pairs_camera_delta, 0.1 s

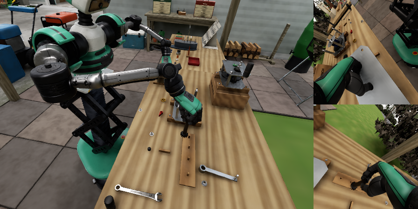R 122 60 617, -5 78 62, 94 25 -24, 7, tips 16 35 124, 24 57 125, 7 58 125, -10 43 56, -22 41 51. L 58 -219 1172, 8 68 73, 6 -74 67, 16, tips 16 -24 124, 15 -65 124, 6 -45 62, -10 -43 56, -22 -41 51. Base. Camera 1447, 5 -78 -62

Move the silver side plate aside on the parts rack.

R: position x=-1 y=-1 z=-1 rotation rx=+0.1 ry=-0.1 rz=-0.1 grip=-7 thumb thumb_x=+3 thumb_y=+12 thumb_z=-4 index index_x=-2 index_y=-10 index_z=-4 middle middle_x=+0 middle_y=-3 middle_z=-2 ring ring_x=+0 ring_y=+0 ring_z=+0 little little_x=+1 little_y=+0 little_z=+0 | L: position x=-6 y=+0 z=-5 rotation rx=+0.0 ry=+2.8 rz=+1.6 grip=-15 thumb thumb_x=+2 thumb_y=-23 thumb_z=-7 index index_x=+3 index_y=+16 index_z=-4 middle middle_x=+0 middle_y=+0 middle_z=+0 ring ring_x=+0 ring_y=+0 ring_z=+0 little little_x=+1 little_y=+1 little_z=+1 | base forward=+0 left=+0 turn_left=+0.0
